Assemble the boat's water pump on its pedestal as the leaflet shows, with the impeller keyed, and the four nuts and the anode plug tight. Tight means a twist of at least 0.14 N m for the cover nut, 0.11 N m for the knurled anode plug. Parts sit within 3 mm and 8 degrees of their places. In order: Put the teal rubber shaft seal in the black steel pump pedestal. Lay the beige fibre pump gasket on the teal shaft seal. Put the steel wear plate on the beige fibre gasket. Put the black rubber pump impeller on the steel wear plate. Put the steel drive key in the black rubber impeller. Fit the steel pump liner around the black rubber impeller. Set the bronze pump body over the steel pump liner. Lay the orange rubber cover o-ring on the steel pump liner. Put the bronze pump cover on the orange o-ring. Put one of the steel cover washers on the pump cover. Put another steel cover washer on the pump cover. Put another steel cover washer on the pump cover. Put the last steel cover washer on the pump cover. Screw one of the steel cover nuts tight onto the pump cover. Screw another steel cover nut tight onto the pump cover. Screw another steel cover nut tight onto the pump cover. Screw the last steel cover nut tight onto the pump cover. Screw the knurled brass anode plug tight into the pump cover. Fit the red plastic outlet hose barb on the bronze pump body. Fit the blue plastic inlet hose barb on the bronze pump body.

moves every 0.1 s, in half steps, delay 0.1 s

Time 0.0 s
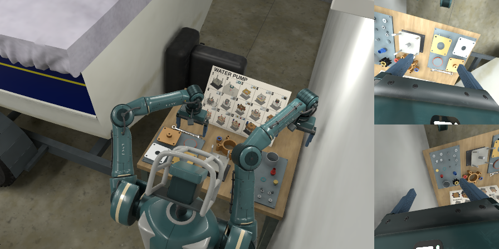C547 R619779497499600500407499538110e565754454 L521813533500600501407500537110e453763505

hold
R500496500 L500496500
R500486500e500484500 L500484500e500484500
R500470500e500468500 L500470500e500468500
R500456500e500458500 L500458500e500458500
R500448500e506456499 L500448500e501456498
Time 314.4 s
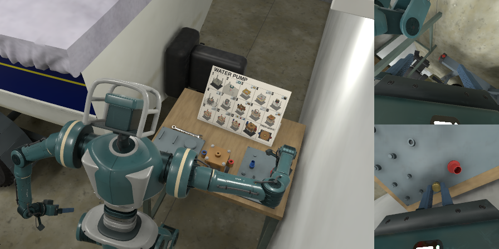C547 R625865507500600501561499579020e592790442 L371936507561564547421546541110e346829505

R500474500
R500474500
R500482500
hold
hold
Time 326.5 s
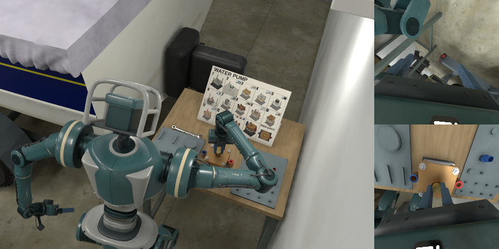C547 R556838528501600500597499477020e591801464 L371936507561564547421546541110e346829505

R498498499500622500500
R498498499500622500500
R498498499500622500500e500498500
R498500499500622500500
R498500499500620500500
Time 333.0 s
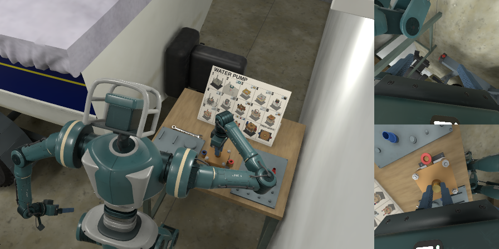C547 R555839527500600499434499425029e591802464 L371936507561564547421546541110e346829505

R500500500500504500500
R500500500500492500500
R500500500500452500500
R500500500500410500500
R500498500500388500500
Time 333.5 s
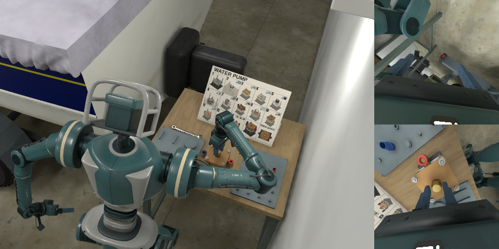C547 R555839527500600499448499414030e591802464 L371936507561564547421546541110e346829505

R500498500500384500500
R499500502500384500500
R499502502500384500500
R500502500500384500500
R501500498500386500500
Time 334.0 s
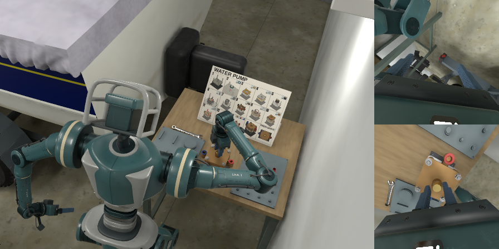C547 R555839528501600499549499413030e591801464 L371936507561564547421546541110e346829505

R500500500500386500500
R500500500500386500500
R500500500500384500500
R500500500500384500500
R500500500500384500500
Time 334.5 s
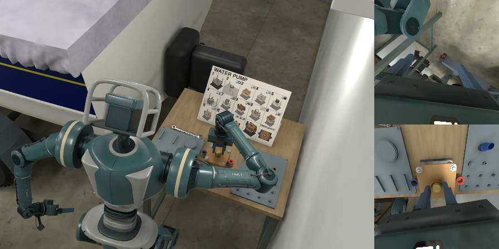C547 R555839528501600500600499500030e591800464 L371936507561564547421546541110e346829505

R501500498500384500500
R501500498500386500500
R500500500500386500500
R500500500500384500500
R500500500500384500500
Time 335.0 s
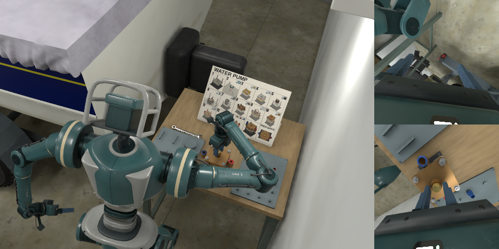C547 R555839528500600501549499587030e591800464 L371936507561564547421546541110e346829505

R500500500500384500500
R502500501500386500500
R502500501500384500500
R500498500500392500486
R500498500500432500500
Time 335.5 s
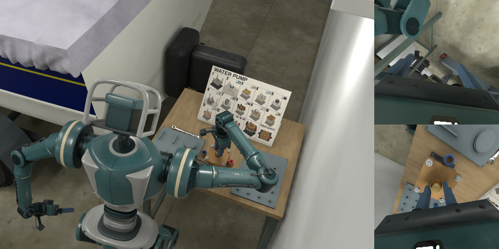C547 R555839528500600501448499585030e591799463 L371936507561564547421546541110e346829505

R500500500
R500502500500496500500
R500502500500508500500
R500502500499546502495
R498502499499588502500
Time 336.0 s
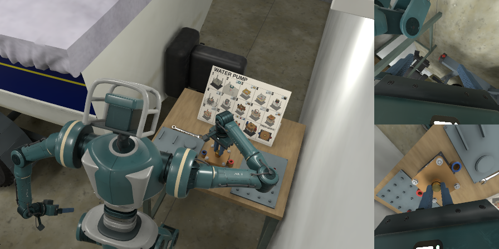C547 R555838528499600501436499577020e591799463 L371936507561564547421546541110e346829505

R498502499500608500500
R498504499500612500500e500498500
R498504499500612500500
R498502499500614500500
R498502499500612500500
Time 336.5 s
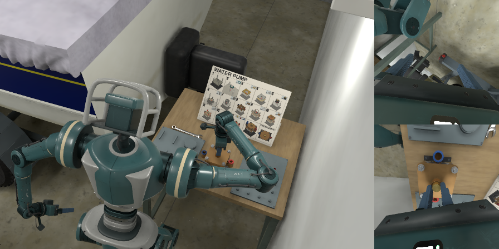C547 R555839528500600501529499596020e591799463 L371937507561564547421546541110e346829505

R500504500500612500500
R500502500500612500500
R500502500500614500500
R500502500500614500500
R500502500500612500500
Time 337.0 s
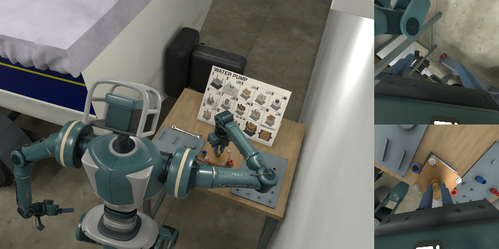C547 R556839528501600500597499523020e591800464 L371937507561564547421546541110e346829505

R500502500500612500500
R500502500500612500500
R500502500500614500500
R500502500500614500500
R500502500500614500500
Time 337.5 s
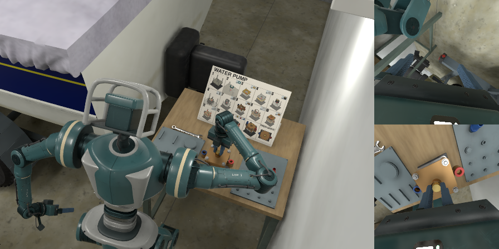C547 R556839528501600499570499429020e591802464 L371936507561564547421546541110e346829505

R500502500501614498500e501498498
R502502501500614500500
R503502500500606500500
R501502498500570500500
R500500500500526500500
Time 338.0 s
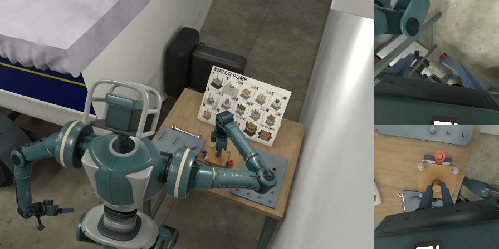C547 R556839527500600499480499402021e591802464 L371936507561564547421546541110e346829505

R500500500500506500500
hold
hold
R500500500500530500500
R500502500500560500500
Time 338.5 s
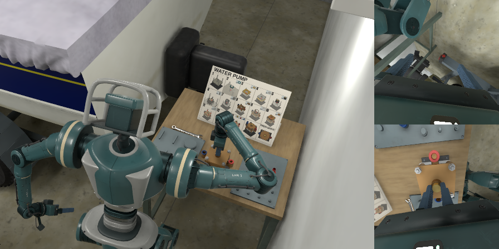C547 R555839527500600499468499405021e591802464 L371936507561564547421546541110e346829505

R500502500500572500500
R500502500500568500500
R500502500500544500500
hold
hold
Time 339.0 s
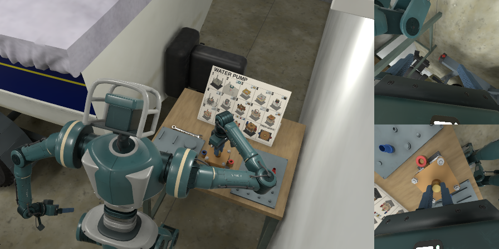C547 R555839527500600499430499428020e591803464 L371936507561564547421546541110e346829505

hold
hold
R500502500500502500515
R500502500500502500510
R500500500
hold
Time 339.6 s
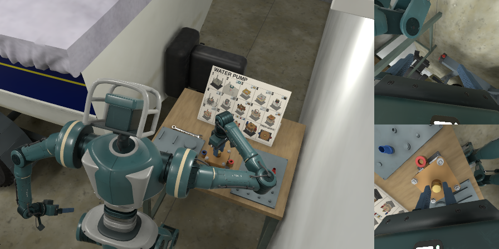C547 R555839527500600499430499429030e590803464 L371936507561564547421546541110e346829505

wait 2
R513474497500502500500
R529452496500504500500
R563466495500510500500
R592496493500516500496
R604520490500518500500
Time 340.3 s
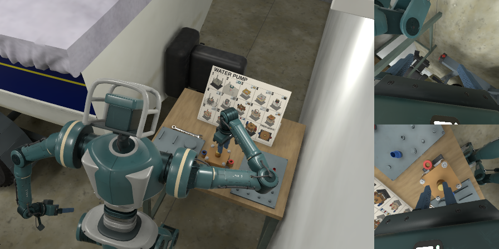C547 R565833527500600499426499433030e592798458 L371937507561564547421546541110e346829505

R603532489500516500500
R600534492500516500500
R597532492501518498500
R599534490501518498500
R601534487500516500500
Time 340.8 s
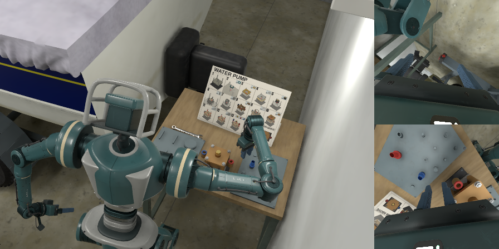C547 R592841524499600499416499446026e593794449 L371936507561564547421546541110e346829505

R602534486500516500500
R603532489501518498500
R596530491500516497500
R583530493498514499500
R552528496500510500500
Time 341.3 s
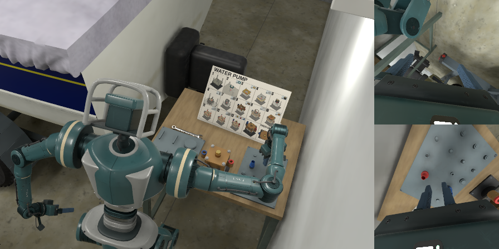C547 R618849521499600499409499459026e592796452 L371936507561564547421546541110e346829505

R524524499
R507514501
hold
hold
hold
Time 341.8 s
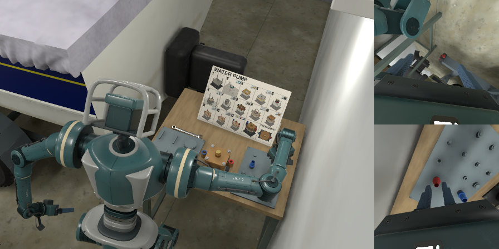C547 R624854521499600499408499462026e592798453 L371936507561564547421546541110e346829505

hold
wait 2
R500522503
R501544506
R501548506
R500536503
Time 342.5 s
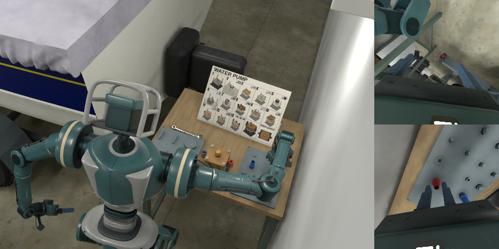C547 R624860522499600499408499462026e592800454 L371936507561564547421546541110e346829505

R500520500
hold
hold
R500500500500500500474
hold
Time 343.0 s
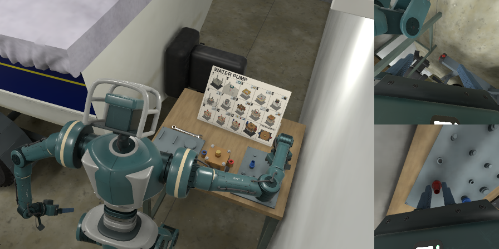C547 R624863522499600499408499462021e592801454 L371936507561564547421546541110e346829505

hold
hold
R500498500
R500486500
R500474500
